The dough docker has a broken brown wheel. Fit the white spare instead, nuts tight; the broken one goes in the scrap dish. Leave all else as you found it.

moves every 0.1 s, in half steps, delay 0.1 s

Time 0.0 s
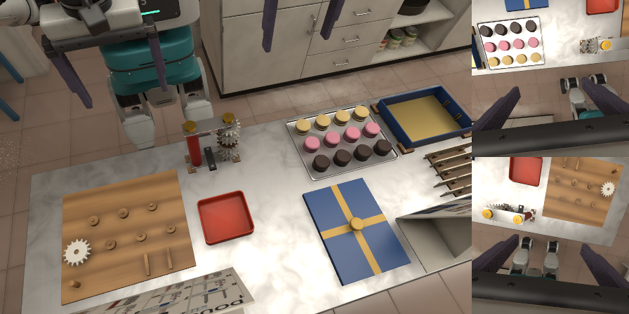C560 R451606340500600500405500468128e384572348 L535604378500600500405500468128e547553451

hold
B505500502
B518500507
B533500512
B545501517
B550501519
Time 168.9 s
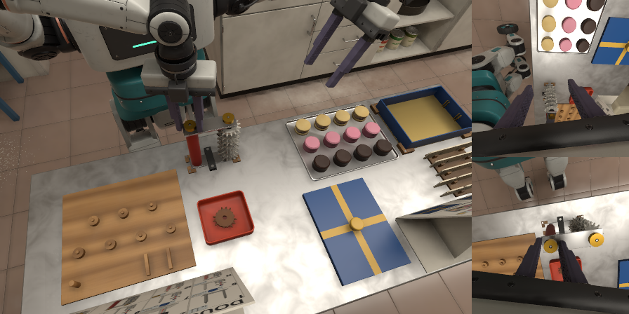C560 R477636344500600500598500519035e404552334 L551620372463591480547500412072e574588454

R500500500500384500500e498534468
R500500500500384500500
R502500500500384500500
R500500500500384500500
R500500500500386500500e500532476
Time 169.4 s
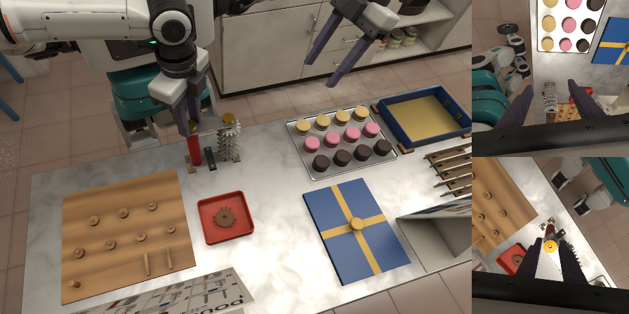C560 R477636344500600500526500597035e404563325 L551620372463591480547500412072e574589454

R500502500500386500500
R500500500500384500500
R500500500500384500500
R500500500500384500500e508530484
R500502500500384502500
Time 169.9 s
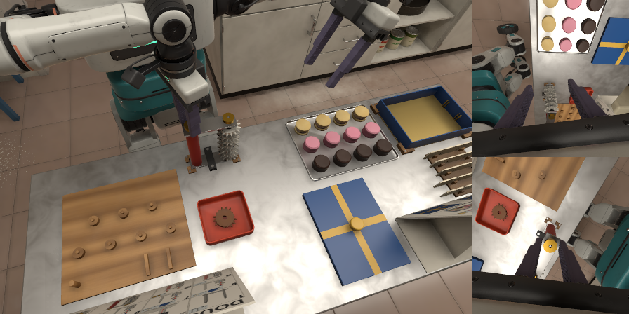C560 R477635344501600500426501567035e406572319 L551620372463591480547500412072e574588454

R500500500500384502500
R500500502500384500500e508528490
R500500502500384500500
R500502500500384500500
R500500500500384500500
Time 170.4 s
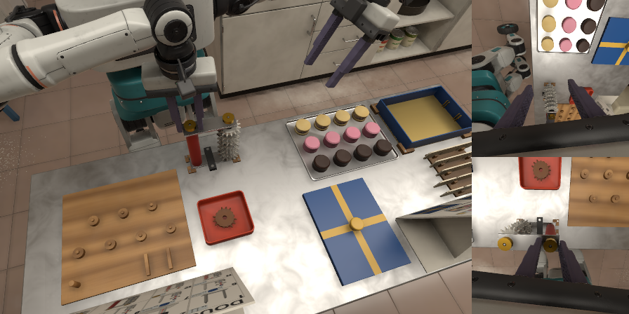C560 R477635344500600500407500464035e408581316 L551620372463591480547500412072e574589454

R500500500500384500500e510522494
R500500500500384502500e504498502
R500500500498384500500e502496502
R500498500498392500483
R500500500500432500500
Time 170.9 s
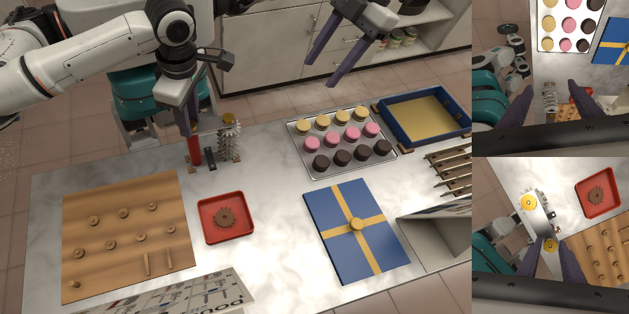C560 R477635344500600500490500400035e410584315 L551620372463591480547500412072e574588454

R500502500
hold
hold
hold
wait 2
R500502500500548500500
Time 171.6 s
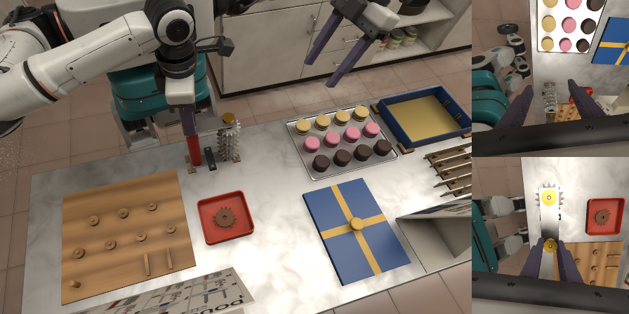C560 R477635344500600500510500400027e410585315 L551620372463591480547500412072e574589454

R500502500500598500500e492476506
R500502500500616500500
R500502500500616500500
R500502500500616500500e490470510
R500502500500616500500
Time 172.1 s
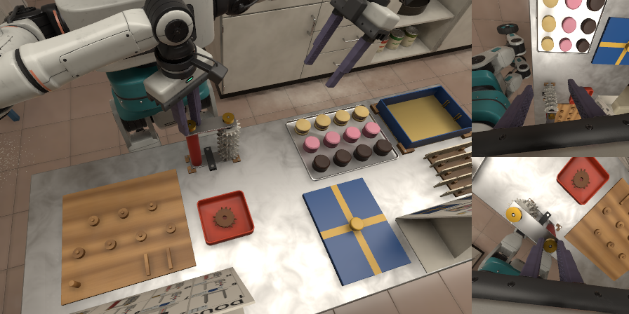C560 R477635344500600500420500440027e407578317 L551620372463591480547500412072e574588454

R500502500500616500500
R500502500500616500500e492468514
R500502500500616500500
R500502500500616500500
R500502500500616500500e494464520
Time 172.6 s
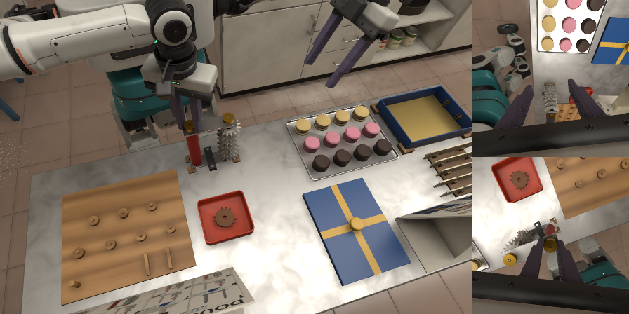C560 R477635344500600500411500545027e405569320 L551620372463591480547500412072e574588454

R500502500500616500500
R500502500500616500500
R500502500500616500500e496464526
R500502500500616500500
R500502500500616500500
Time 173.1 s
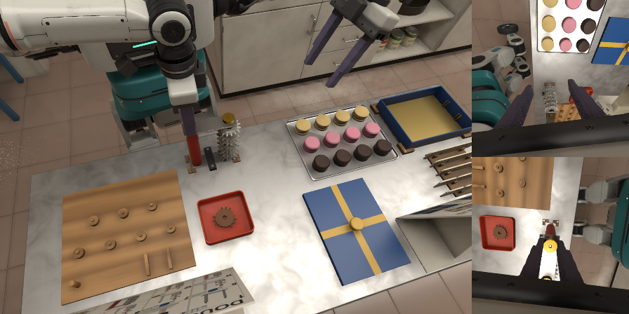C560 R477636344500600500500500600027e404559327 L551620372463591480547500412072e574589454

R500502500500616500500e502462534
R500502500500618500500
R500502500500618500500
R500502500500616500500e506462542
R500502500500614500500
